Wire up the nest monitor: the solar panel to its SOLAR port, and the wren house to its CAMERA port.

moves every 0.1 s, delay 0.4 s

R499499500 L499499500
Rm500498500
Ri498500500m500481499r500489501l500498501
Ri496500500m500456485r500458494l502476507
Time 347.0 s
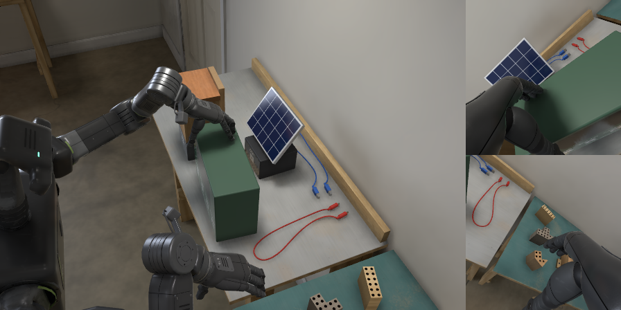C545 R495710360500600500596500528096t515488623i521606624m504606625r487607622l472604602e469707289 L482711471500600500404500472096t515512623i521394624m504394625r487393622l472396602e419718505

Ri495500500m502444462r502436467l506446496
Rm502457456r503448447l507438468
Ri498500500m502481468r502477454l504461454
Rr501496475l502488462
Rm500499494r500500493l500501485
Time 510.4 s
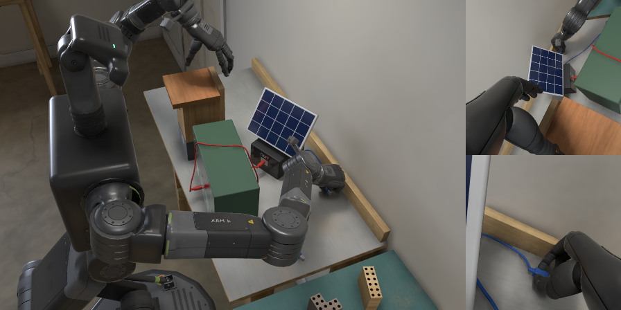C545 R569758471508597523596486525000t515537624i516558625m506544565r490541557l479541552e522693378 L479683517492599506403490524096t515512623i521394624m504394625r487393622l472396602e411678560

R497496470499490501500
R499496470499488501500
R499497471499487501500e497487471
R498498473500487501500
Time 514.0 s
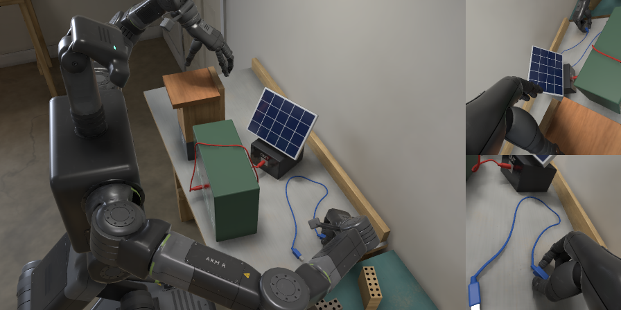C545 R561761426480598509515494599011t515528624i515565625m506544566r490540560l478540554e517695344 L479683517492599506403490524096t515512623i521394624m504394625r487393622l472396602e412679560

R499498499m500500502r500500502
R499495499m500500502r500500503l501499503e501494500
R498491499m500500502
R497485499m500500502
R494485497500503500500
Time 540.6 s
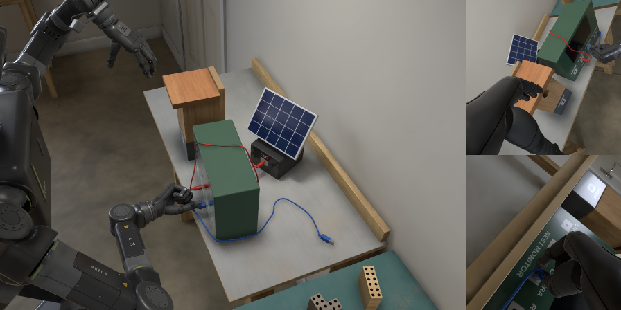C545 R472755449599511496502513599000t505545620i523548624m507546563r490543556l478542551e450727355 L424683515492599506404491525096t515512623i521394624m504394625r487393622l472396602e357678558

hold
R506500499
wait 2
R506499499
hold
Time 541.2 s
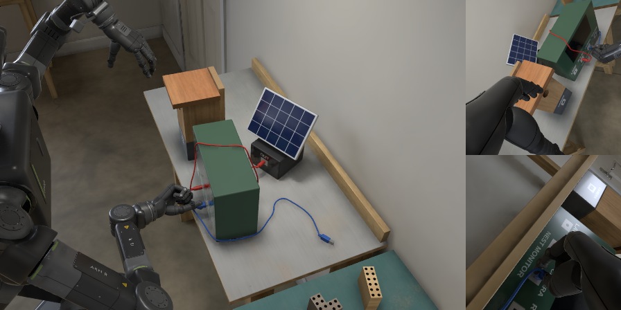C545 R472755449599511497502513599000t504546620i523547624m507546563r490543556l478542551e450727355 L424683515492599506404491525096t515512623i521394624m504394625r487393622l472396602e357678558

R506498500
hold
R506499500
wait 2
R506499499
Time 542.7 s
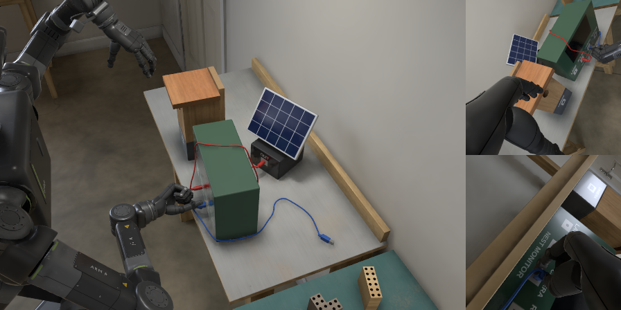C545 R472755449599511497502513599000t504546620i523547624m507546563r490543556l478542551e450727355 L424683515492599506404491525096t515512623i521394624m504394625r487393622l472396602e357678558

hold
R507500498
hold
hold
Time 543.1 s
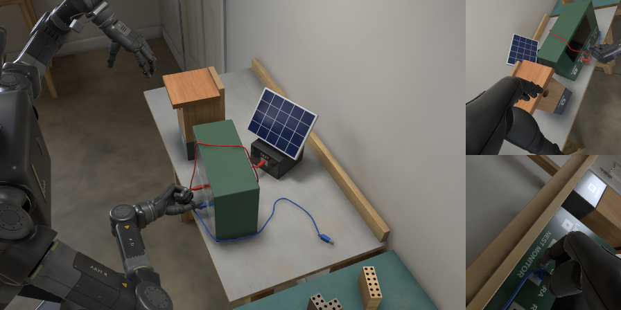C545 R473755449599511497502513599000t504546620i523547624m507546563r490543556l478542551e450727355 L424683515492599506404491525096t515512623i521394624m504394625r487393622l472396602e357678558

R507500498501501500500
R507500499503501500500
R507499499504500501500
R507499499504500501500
R507499498504501501500e502497499
R506499498504501501500
hold
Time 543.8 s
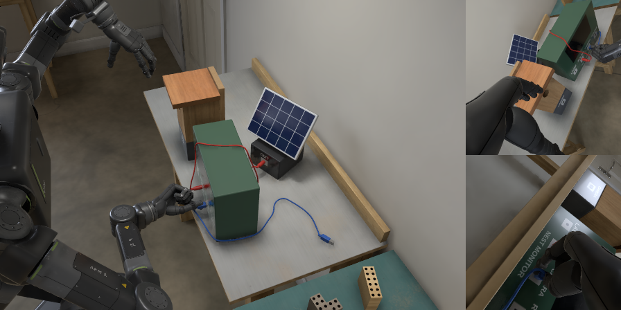C545 R473755449599512497502510599000t504546620i523547624m507546563r490543556l478542551e450728354 L424683515492599506404491525096t515512623i521394624m504394625r487393622l472396602e357678558

hold
R506499499501501500500
hold
hold
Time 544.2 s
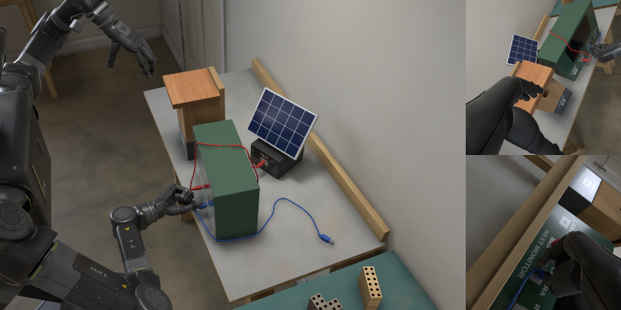C545 R473755449599514498502505600000t504546620i523547624m507546563r490543556l478542551e450727353 L424683515492599506404491525096t515512623i521394624m504394625r487393622l472396602e357678558

hold
R505499499502500500500
R505499499503500500500
R506499498503500501500
R506499498503501501500
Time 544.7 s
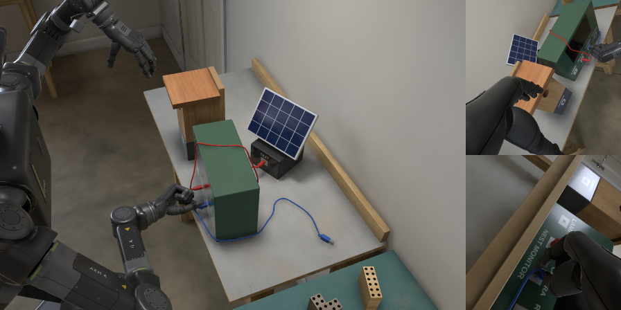C545 R473755449599514498502504600000t504546620i523547624m507546563r490543556l478542551e450727354 L424683515492599506404491525096t515512623i521394624m504394625r487393622l472396602e357678558

R506499499503501501500
R506500499503501500500
hold
hold
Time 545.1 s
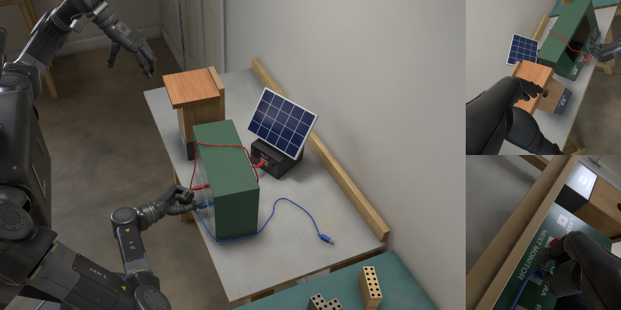C545 R473755449599515498502499600000t504547620i523547624m507546563r490543556l478542551e449728353 L424683515492599506404491525096t515512623i521394624m504394625r487393622l472396602e357678558

hold
R506500498498500500500
R506500498496500499500
R506500498496501499500
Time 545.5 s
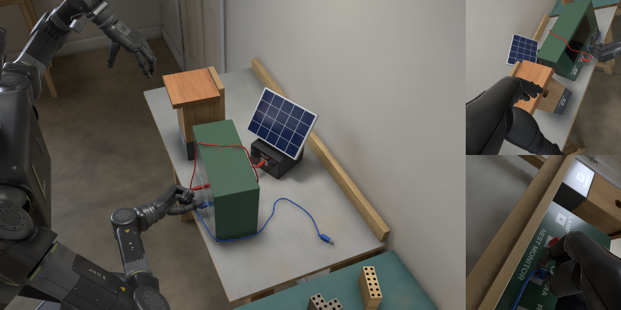C545 R473755449599515499502497600000t504547620i523547624m507546563r490543556l478542551e449728353 L424683515492599506404491525096t515512623i521394624m504394625r487393622l472396602e357678558

R506500498497501499500
R506500498497501499500
R506500498
hold
hold
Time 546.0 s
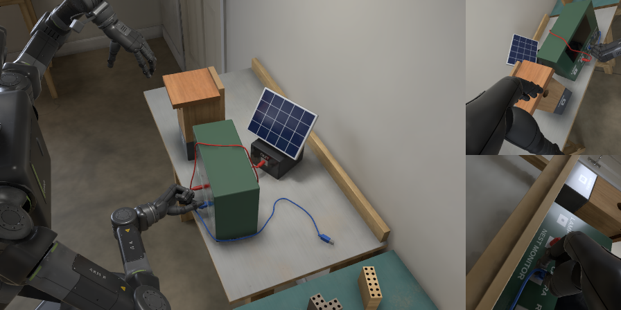C545 R474755449599514498502502600000t504547620i523547624m507546563r490543556l478542551e449728353 L424683515492599506404491525096t515512623i521394624m504394625r487393622l472396602e357678558

hold
R507500498
hold
hold
R507500499
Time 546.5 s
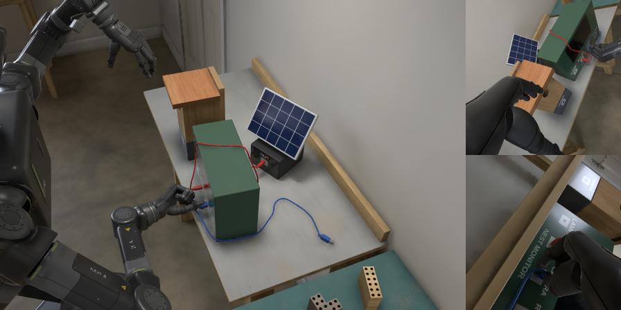C545 R474755449599514498502504600000t504547620i523547624m507546563r490543556l478542551e450728353 L424683515492599506404491525096t515512623i521394624m504394625r487393622l472396602e357678558

R505500499
R503499499
R501498499
R500498500500500500500
R499498500
R498498500
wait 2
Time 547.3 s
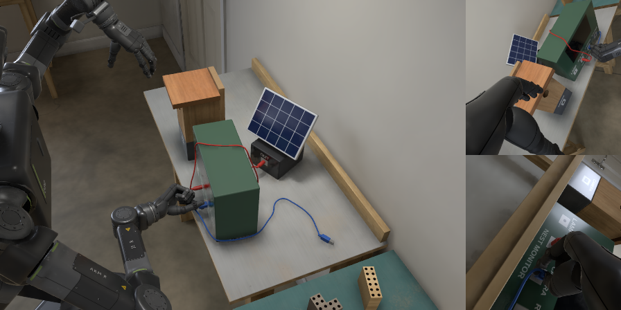C545 R474755449599514497502504600000t504547620i523547624m507546563r490543556l478542551e449728353 L424683515492599506404491525096t515512623i521394624m504394625r487393622l472396602e357678558

Rt511508498i497490495m500499500r500500501l500500501
Rt509501501i495499498m500499504r500499502l500500503
Rt509492504i494508501m500497508r500498505l501498506
Rt512489505i495511502m500499507r500498508l501498507
Rt516489505i496511502m500500506r500499507
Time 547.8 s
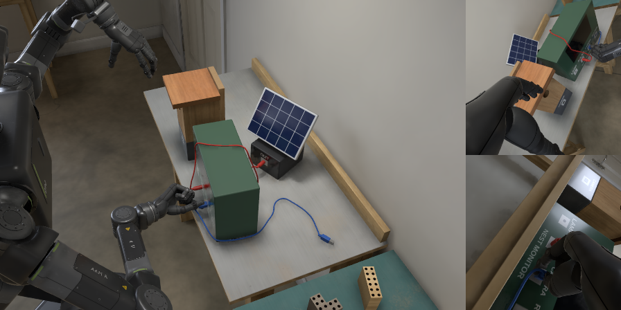C545 R473755449599514497502504600000t504546620i522547624m507545563r490543556l478542551e449728354 L424683515492599506404490525096t515512623i521394624m504394625r487393622l472396602e357678558

Rt519489505i496513503m500501505l500499503
Rt521491504i495514503r500500502
Rt524492503i495515503
Rt525489503i494519503l500500501
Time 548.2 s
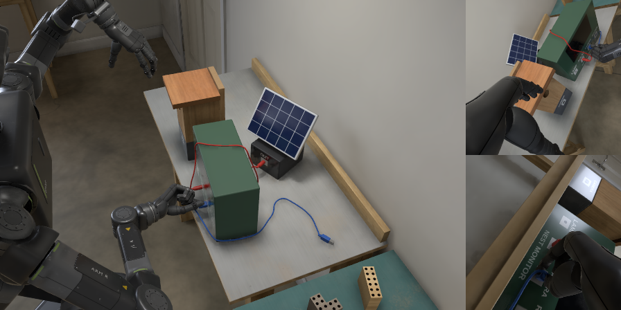C545 R473755449599515497502505600000t500540621i518550623m507543571r490540564l479540558e449728354 L425683515492599506404490525096t515512623i521394624m504394625r487393622l472396602e357678558

Rt526490502i494520503m499500500
Rt527492501i494520502
Rt510500499i497506500
Rt493501500i497505500
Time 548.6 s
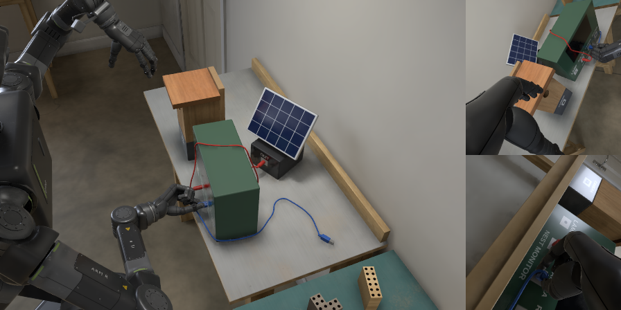C545 R473755449599515497502505600000t502535623i518553624m507544575r490540566l479539559e449728354 L424683515492599506404490525096t515512623i521394624m504394625r487393622l472396602e357678558

R500503498t488502500i498502499
R499502498t488501500i498503499
R499501498i498502499
R499499498i500497500
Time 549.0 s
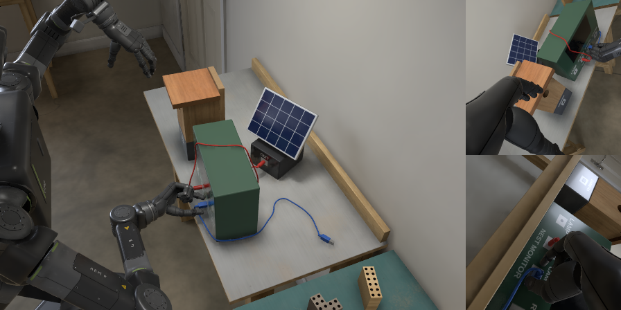C545 R473754449599513498502504600015t528527624i514569626m506544575r490540566l479539560e449728354 L424683515492599506404491525096t515512623i521394624m504394625r487393622l472396602e356678558

R499499498i501495500
Ri501495500
hold
Ri500498500
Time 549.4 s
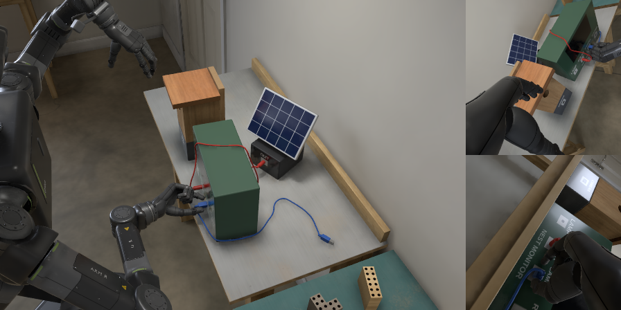C545 R473754449599513497502504600015t515528624i514572625m506544575r490540566l479539560e449728353 L424683515492599506404491525096t515512623i521394624m504394625r487393622l472396602e357678558

Rt500499500i500499500
R498496499
R496491498
R494485495501501501500e503495499
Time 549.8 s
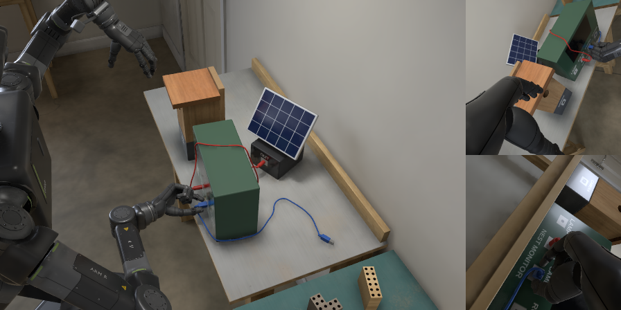C545 R472754449599514497502504600012t515528624i515567625m506544574r490540566l479539560e449728353 L424683515492599506404491525096t515512623i521394624m504394625r487393622l472396602e357678558

R493482491502501504500
R494481478503502507500
R497482465504502508500
R503486458505503508500
R510491458505503507500e495480457
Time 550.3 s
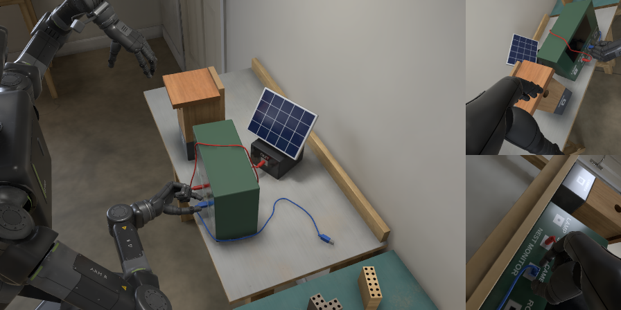C545 R470750447599515497503503600013t515527624i515566625m506544574r490540566l479539560e450726352 L424683515492599506404491525096t515512623i521394624m504394625r487393622l472396602e356678558

R517496459504504505500
R522498459503504504500
R524498460503505504500
R525497461504505505500e487472464
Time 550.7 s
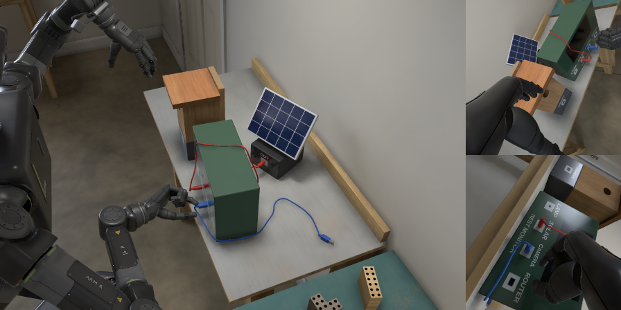C545 R471744431596528495506497600013t515527624i515566625m506544574r490540566l479539560e448720336 L424683515492599506404491525096t515512623i521394624m504394625r487393622l472396602e357678558

R524495470504505508500
R524493479505505510500
R524492488505505513500
R526491492506505515500
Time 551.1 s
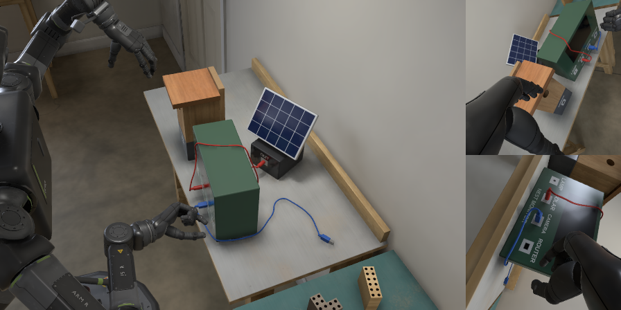C545 R480743415594534490513493599013t515527624i515566625m506544574r490540566l479539560e443710319 L424683515492599506404491525096t515512623i521394624m504394625r487393622l472396602e357678558

R526490495506505515500
R527490496506506515500
R527490497507506516500
R527491497507506516500
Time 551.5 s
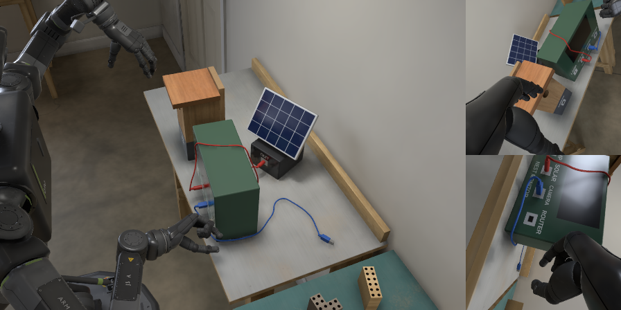C545 R490741408585551487522488597013t515527624i515566625m506544574r490540566l479539560e442701314 L424683515492599506404491525096t515512623i521394624m504394625r487393622l472396602e356678558

R527492499506506516500
R527494502505506516500e512485510
R527495504505506515500
R527496504505506515500
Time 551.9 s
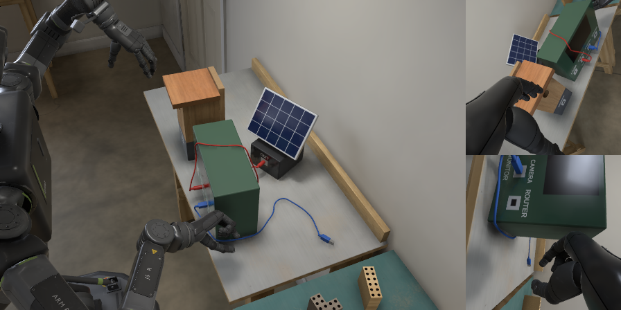C545 R499738407573567486531485594013t515527624i515566625m506544574r490540566l479539560e445695314 L424683515492599506404491525096t515512623i521394624m504394625r487393622l472396602e356678558

R526498504505507516500
R526497504505507516500
R524498504505507515500
R525497503505507515500
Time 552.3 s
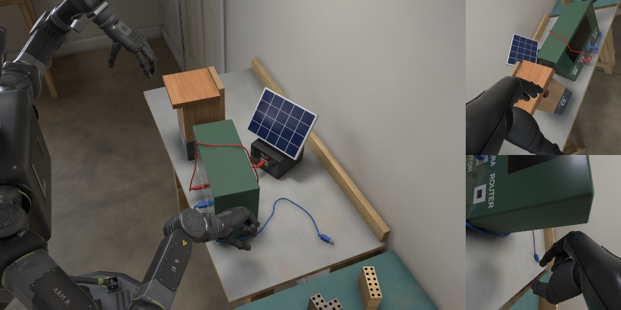C545 R510737408555583486543487590013t515527624i515566625m506544574r490540566l479539560e450690319 L424683515492599506404490525096t515512623i521394624m504394625r487393622l472396602e356677558

R525497504505507516500
R525496504505506515500
R518498503504504511500
R512498502502503507500e507496511
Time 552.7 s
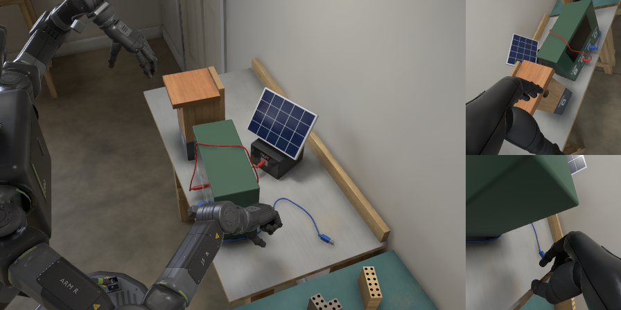C545 R520737410533594488554491584013t515527624i515566625m506544574r490540566l479539560e456688327 L424683515492599506404490525096t515512623i521394624m504394625r487393622l472396602e356678558

R505498500501502503500
hold
hold
hold
